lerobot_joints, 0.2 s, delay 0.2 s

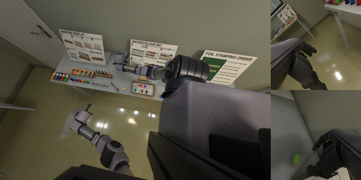R joints 7 27 66 -19 -75 62, 377 -625 84, -35 -19 -92, 38 -92 4, 25, tips 15 19 124, 23 74 125, 5 43 75, -11 40 67, -27 37 59. L joints 34 -17 40 154 40 -160, 622 -24 60, 0 0 -100, -100 0 0, 96, tips 15 12 123, 26 -105 124, 5 -106 125, -16 -106 122, -40 -102 103. Torso joints 653. Base. Camera 170 -51 888, 6 -31 -95, -98 -19 0
{"right_j1.pos": 6.8, "right_j2.pos": 27.4, "right_j3.pos": 65.6, "right_j4.pos": -18.5, "right_j5.pos": -74.5, "right_j6.pos": 61.8, "right_grip.pos": 26, "right_thumb_x.pos": 15.1, "right_thumb_y.pos": 18.9, "right_thumb_z.pos": 124.0, "right_index_x.pos": 22.9, "right_index_y.pos": 74.3, "right_index_z.pos": 125.4, "right_middle_x.pos": 5.0, "right_middle_y.pos": 43.2, "right_middle_z.pos": 74.7, "right_ring_x.pos": -11.3, "right_ring_y.pos": 39.8, "right_ring_z.pos": 66.5, "right_little_x.pos": -27.0, "right_little_y.pos": 37.3, "right_little_z.pos": 59.2, "left_j1.pos": 34.4, "left_j2.pos": -16.7, "left_j3.pos": 40.0, "left_j4.pos": 153.6, "left_j5.pos": 40.3, "left_j6.pos": -160.1, "left_grip.pos": 100, "left_thumb_x.pos": 15.0, "left_thumb_y.pos": 12.0, "left_thumb_z.pos": 123.1, "left_index_x.pos": 25.9, "left_index_y.pos": -105.4, "left_index_z.pos": 124.4, "left_middle_x.pos": 5.0, "left_middle_y.pos": -106.2, "left_middle_z.pos": 125.3, "left_ring_x.pos": -16.1, "left_ring_y.pos": -106.3, "left_ring_z.pos": 121.7, "left_little_x.pos": -39.7, "left_little_y.pos": -102.0, "left_little_z.pos": 103.2, "t1.pos": 653.1, "forward.pos": 0.0, "left.pos": 0.0, "turn_left.pos": 0.0}

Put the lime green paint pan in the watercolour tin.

{"right_j1.pos": 8.8, "right_j2.pos": 24.6, "right_j3.pos": 55.0, "right_j4.pos": -24.8, "right_j5.pos": -64.3, "right_j6.pos": 64.8, "right_grip.pos": 26, "right_thumb_x.pos": 15.2, "right_thumb_y.pos": 18.8, "right_thumb_z.pos": 124.0, "right_index_x.pos": 23.0, "right_index_y.pos": 74.3, "right_index_z.pos": 125.3, "right_middle_x.pos": 5.0, "right_middle_y.pos": 43.3, "right_middle_z.pos": 74.5, "right_ring_x.pos": -11.3, "right_ring_y.pos": 39.9, "right_ring_z.pos": 66.2, "right_little_x.pos": -27.0, "right_little_y.pos": 37.4, "right_little_z.pos": 59.9, "left_j1.pos": 34.5, "left_j2.pos": -16.7, "left_j3.pos": 39.9, "left_j4.pos": 153.6, "left_j5.pos": 40.3, "left_j6.pos": -160.1, "left_grip.pos": 100, "left_thumb_x.pos": 15.0, "left_thumb_y.pos": 11.9, "left_thumb_z.pos": 123.1, "left_index_x.pos": 25.9, "left_index_y.pos": -105.4, "left_index_z.pos": 124.4, "left_middle_x.pos": 5.0, "left_middle_y.pos": -106.2, "left_middle_z.pos": 125.3, "left_ring_x.pos": -16.1, "left_ring_y.pos": -106.3, "left_ring_z.pos": 121.7, "left_little_x.pos": -39.7, "left_little_y.pos": -102.0, "left_little_z.pos": 103.2, "t1.pos": 653.2, "forward.pos": 0.0, "left.pos": 0.1, "turn_left.pos": 0.0}
